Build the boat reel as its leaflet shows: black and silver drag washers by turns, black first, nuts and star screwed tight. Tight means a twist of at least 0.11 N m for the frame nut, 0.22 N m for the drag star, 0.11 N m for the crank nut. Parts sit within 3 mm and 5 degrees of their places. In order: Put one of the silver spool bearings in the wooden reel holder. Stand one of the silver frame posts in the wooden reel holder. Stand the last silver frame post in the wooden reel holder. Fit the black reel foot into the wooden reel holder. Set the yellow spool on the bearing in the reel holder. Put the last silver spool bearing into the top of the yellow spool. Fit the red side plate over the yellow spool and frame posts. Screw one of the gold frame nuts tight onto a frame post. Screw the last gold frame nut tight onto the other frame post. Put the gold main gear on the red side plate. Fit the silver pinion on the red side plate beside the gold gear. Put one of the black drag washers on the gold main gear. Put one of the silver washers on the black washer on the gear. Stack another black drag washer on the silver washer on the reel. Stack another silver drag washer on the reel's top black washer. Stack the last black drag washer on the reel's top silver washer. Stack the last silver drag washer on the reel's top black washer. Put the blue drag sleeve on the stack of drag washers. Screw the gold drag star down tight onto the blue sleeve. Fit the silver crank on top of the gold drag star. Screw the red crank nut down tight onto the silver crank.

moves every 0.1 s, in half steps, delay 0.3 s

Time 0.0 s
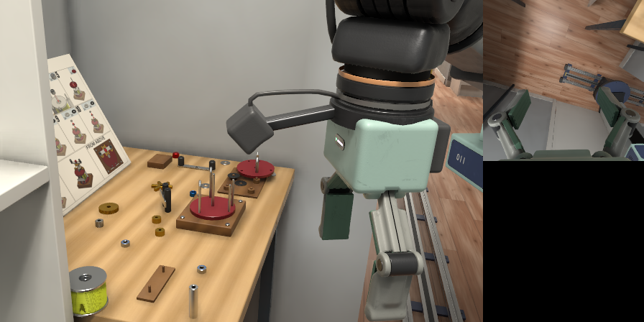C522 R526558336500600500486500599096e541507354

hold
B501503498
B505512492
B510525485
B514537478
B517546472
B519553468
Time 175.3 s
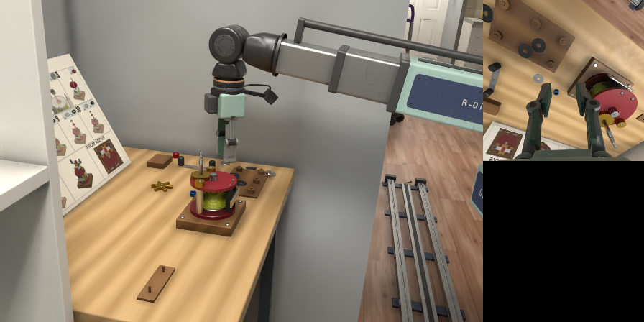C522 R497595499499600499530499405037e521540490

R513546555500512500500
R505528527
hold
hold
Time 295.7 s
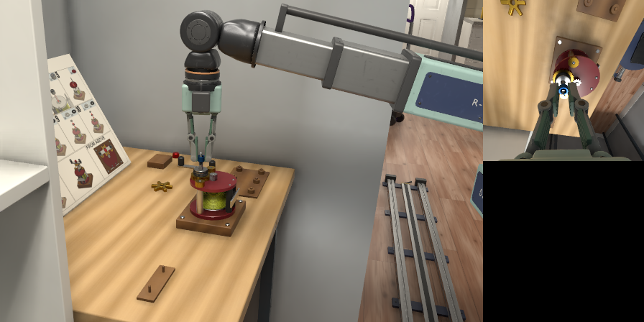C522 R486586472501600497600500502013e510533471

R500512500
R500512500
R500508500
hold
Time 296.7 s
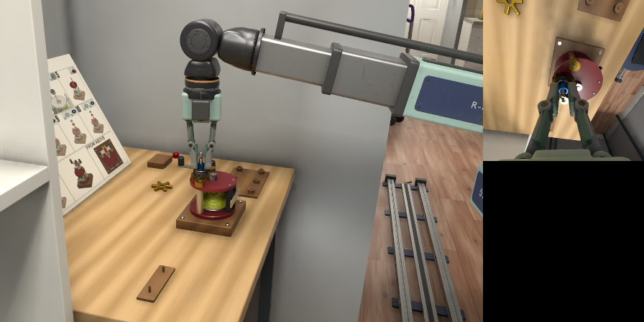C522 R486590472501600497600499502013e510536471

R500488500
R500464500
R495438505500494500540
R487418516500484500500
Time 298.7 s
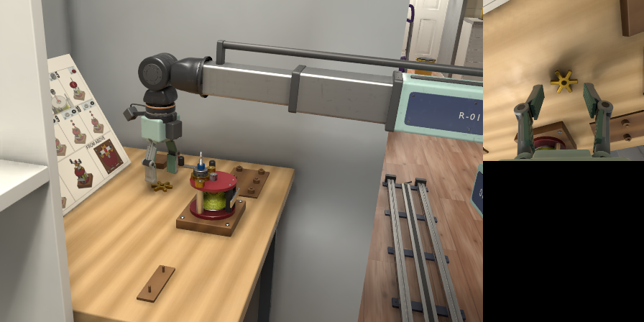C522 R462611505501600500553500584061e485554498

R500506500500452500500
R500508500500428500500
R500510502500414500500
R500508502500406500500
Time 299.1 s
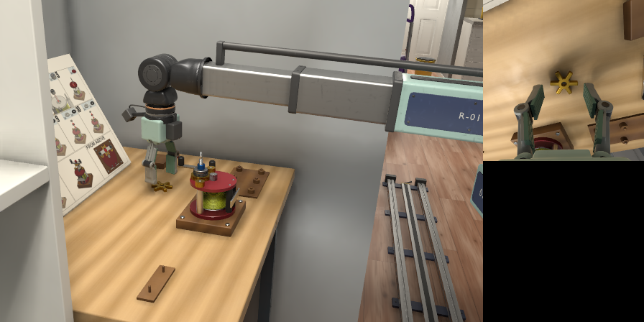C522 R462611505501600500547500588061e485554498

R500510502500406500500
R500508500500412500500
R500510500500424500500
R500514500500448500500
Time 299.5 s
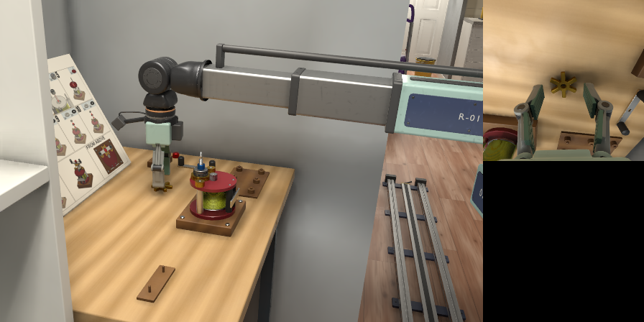C522 R462613505500600500497500600061e485556498

R500518502500472500500
R500516502
R500508500500496500481
hold
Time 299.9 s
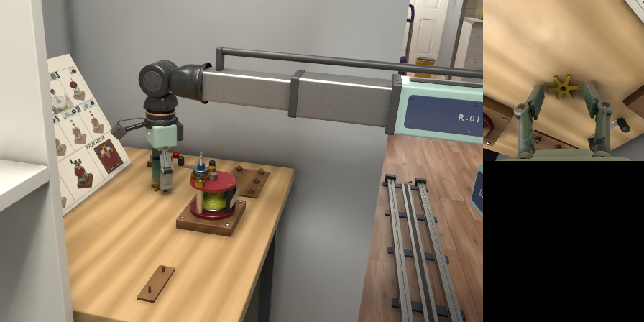C522 R461615505500600500456500590061e485557498

hold
hold
hold
hold
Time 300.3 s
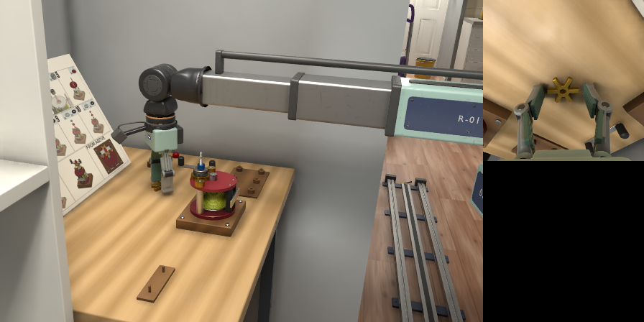C522 R461617505500600500453500588057e485559498

hold
R500500500500502500493
R502496500500500500504
R502480498500498500500
R505458495500492500500
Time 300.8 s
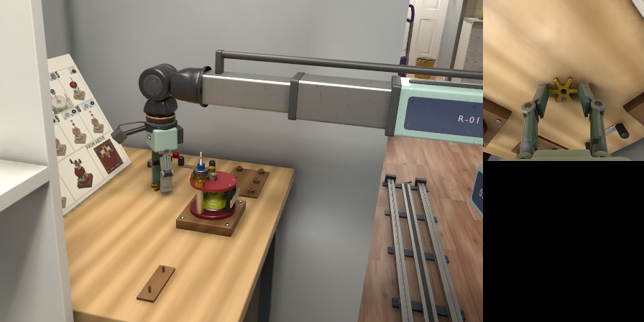C522 R461616505500600500453500588047e485559498

R513432484500478500500
R524414470500458500500
R537402452500440500500
R549400439500428500500
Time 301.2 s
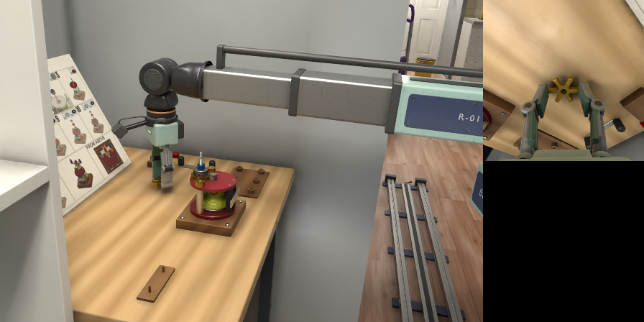C522 R462612505500600500451500587047e486556498

R555404430500418500500
R557408427500414498500
R558414421500412498500
R560422421500412498500
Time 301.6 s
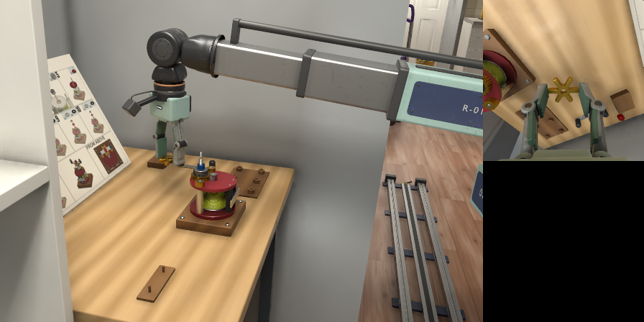C522 R468595496500600501423499564047e491542491

R560442423498418500500
R557464429498430500500
R541494448498450500500
R524516470500470500500
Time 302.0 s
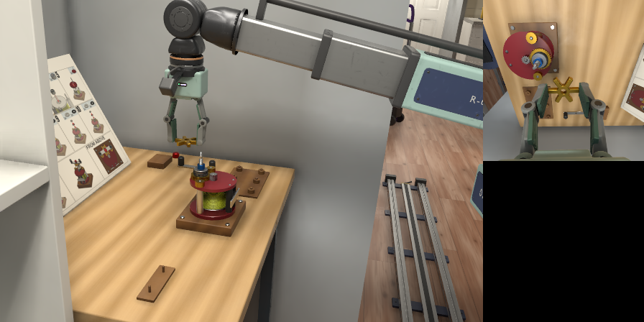C522 R479580482500600501401500515047e501529479

R508520487
hold
hold
hold
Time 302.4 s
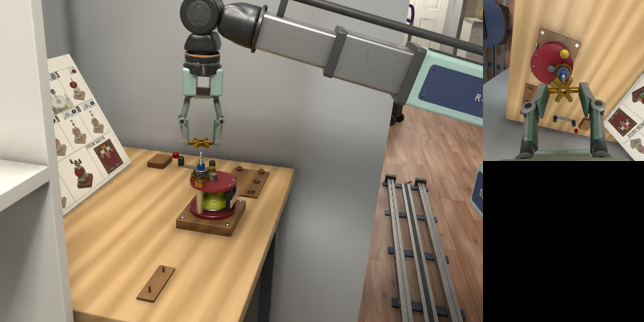C522 R485579474499600501401500486047e510526470

hold
R502500502498500500500
R502502502496498499500
R502506502
R500510500
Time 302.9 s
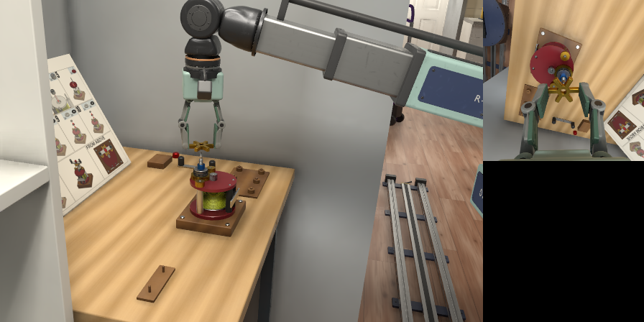C522 R485580473499600501401500485047e510528470

R500514500
R500514500
R500512500
R500512500
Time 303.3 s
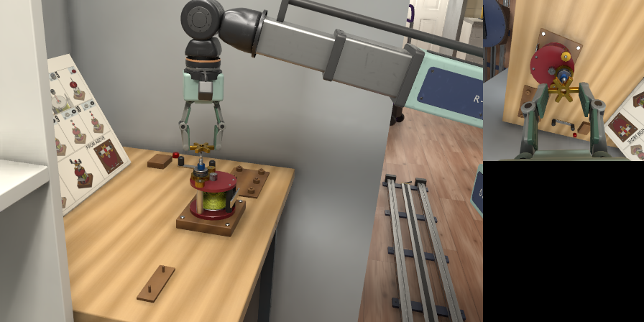C522 R485581474500600499401500484047e510529471

R500514500
R500514500
R500500500
hold
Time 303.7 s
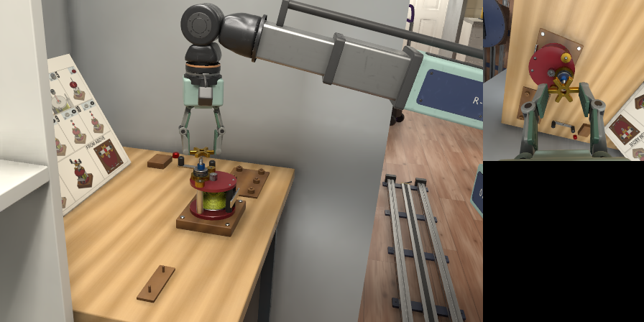C522 R485583474500600499401500484047e510531471

hold
hold
hold
hold
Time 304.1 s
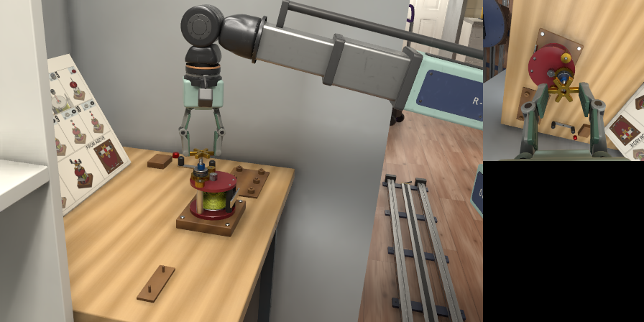C522 R485584474500600499401500484047e510531471

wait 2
R498500500
R496504499
R498508500
R498512500
R500514500
R500512500
R500510500
hold
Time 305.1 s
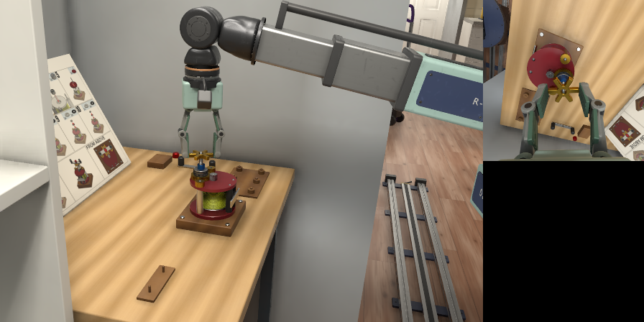C522 R485585473500600499401500484047e510532471

hold
R500502502
hold
hold
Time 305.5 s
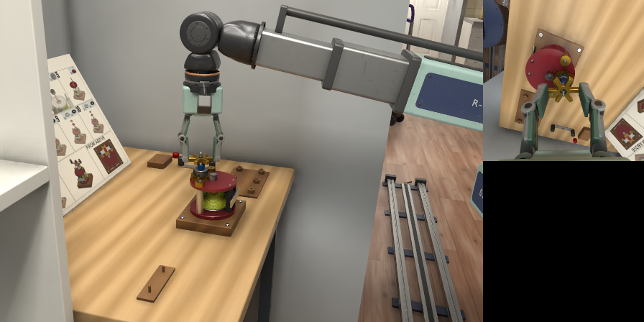C522 R485587473500600499401500484047e510534471

R500500502500508500500
R500500502500548500500
R500500502500594500500
R500500502500626500500
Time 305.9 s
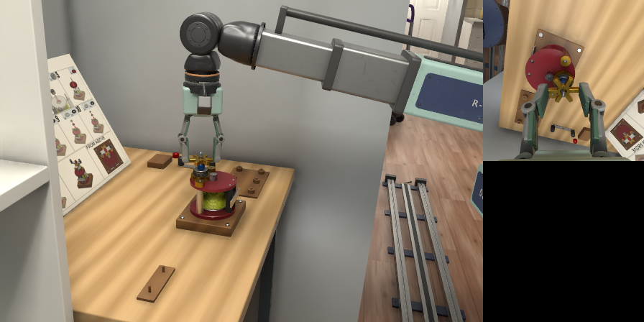C522 R485587473500600499401500484047e510534471

R500500502500638500500
R500500502500642500500
R500500502500642500500
R502500502500642500500
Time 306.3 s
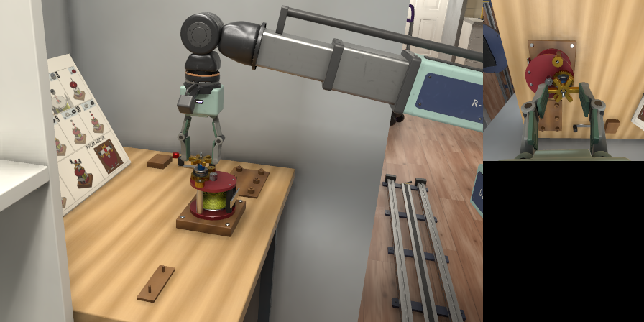C522 R485587473499600499404500529047e510534471

R502500500500642500500
R500500500500642500500
R500500500500642500500
R500500500500642500500
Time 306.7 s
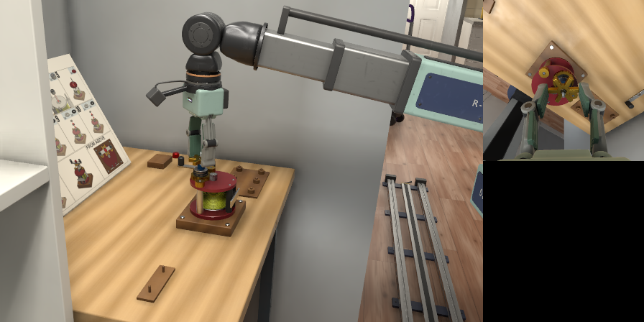C522 R486587473499600500459500591047e511534470

R500500498500642500500
R500500498500642500500
R500500498500640500500
R500500498500640500500
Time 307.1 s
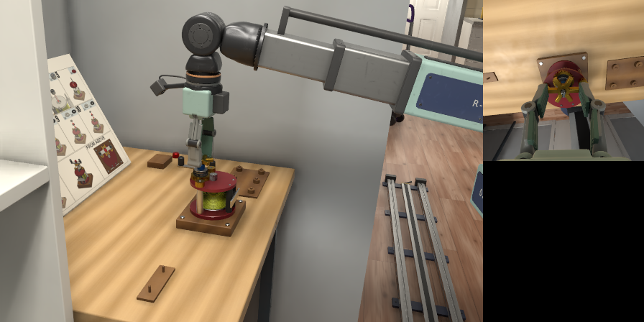C522 R486587473499600501543500590047e511534469

R498500498500640500500
R498500500500642500500
R498498500500642500500
R498498500500642502500
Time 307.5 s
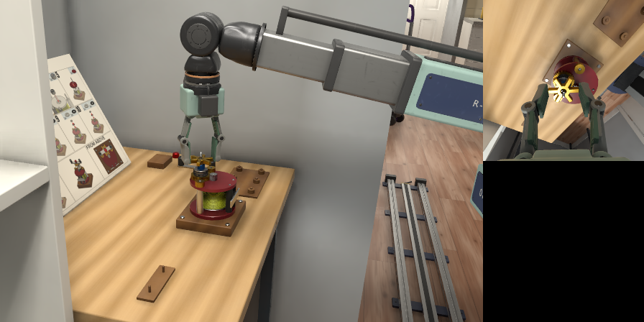C522 R486587473500600501597499526047e510534469

R498498500500640502500
R498498500500640500500
R498498500500632500500
R498498500500594500500
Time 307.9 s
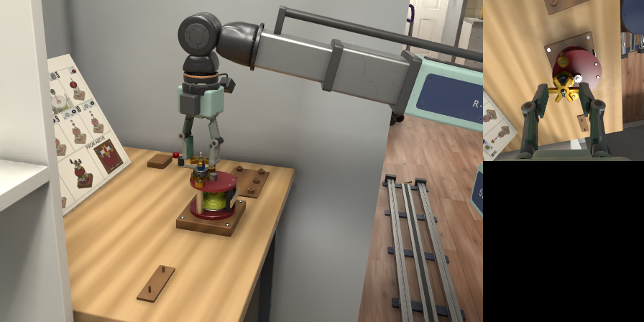C522 R485587472501600501582500443047e509534469

R498498500500548502515
R498498500500516502510
hold
R500500500500500500500
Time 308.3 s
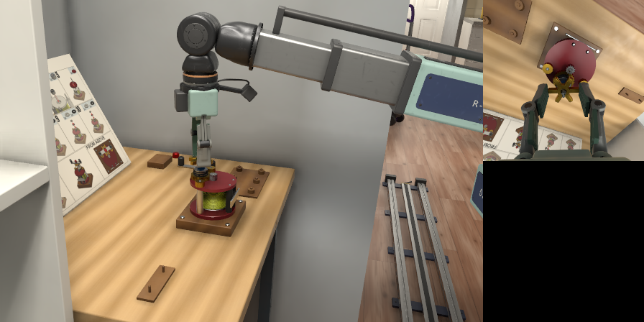C522 R485587473502600500516500401047e509534470

hold
hold
R500500500500492500500
R500500500500452500500
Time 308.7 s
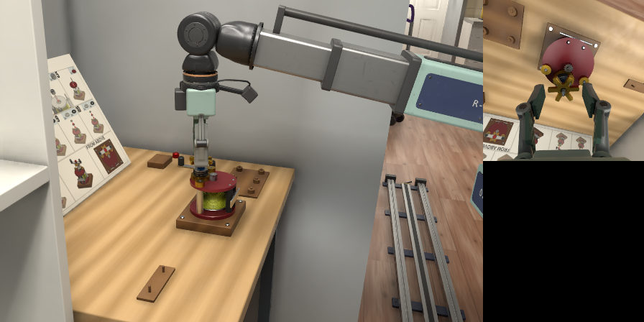C522 R485587473501600500512500401057e509534470

R500500498500406500500
R500500498500372500500
R500500498500360500500
R502500500500358500500
R502500500500358500500
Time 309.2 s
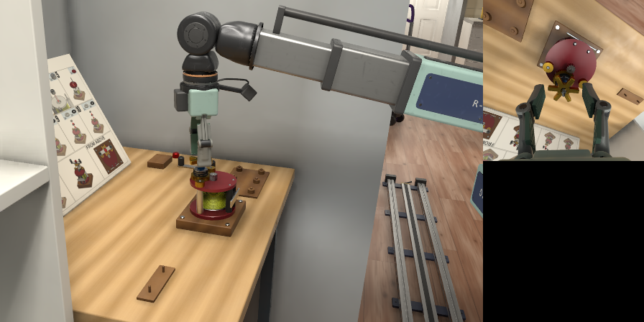C522 R485587473501600500537500407057e509534469

R502500500500358500500
R500500500500358500500
R500500500500356500500
R500500500500356500500
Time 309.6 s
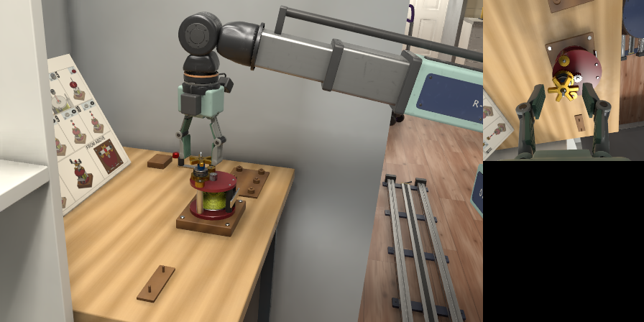C522 R485587472501600501594500467057e509534469

R502500500500358500500
R502500500500358500500
R500500500500358500500
R500500502500358500500
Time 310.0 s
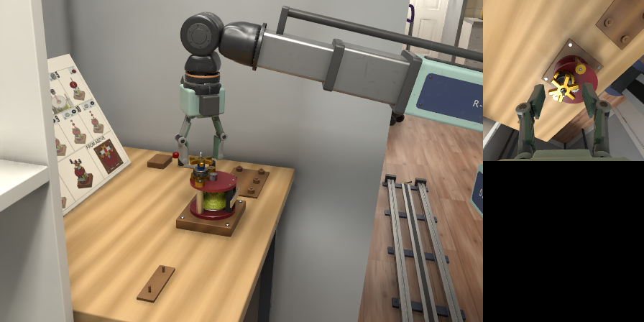C522 R486587472500600501586500551057e510534469

R500500502500358500500
R500500502500358500500
R500500500500356500500
R500500500500356500500
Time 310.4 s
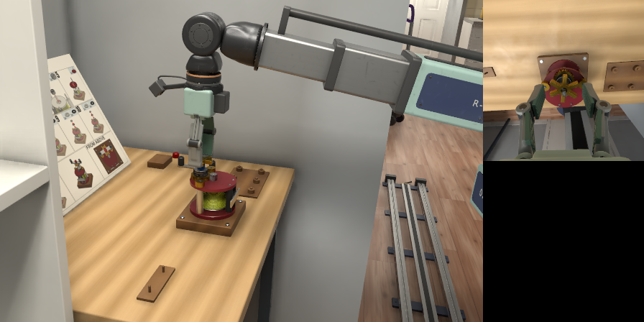C522 R486587473499600500516500599057e511534469

R500500502500358500500
R498500502500358500500
R498500502500358500500
R498500500500358500500
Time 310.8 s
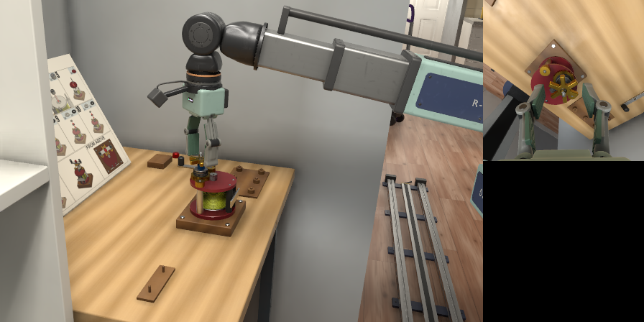C522 R486587473499600499427500568057e511534470

R500500500500358500500
R500500500500366500500
R500500500500406500500
R500500500500452500484
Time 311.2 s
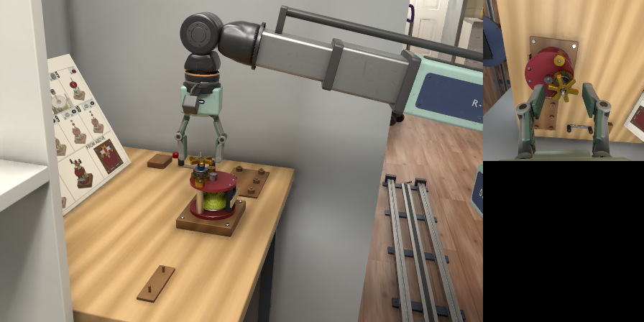C522 R485587474500600499401500488057e509534471

hold
hold
hold
R500500500500508500500
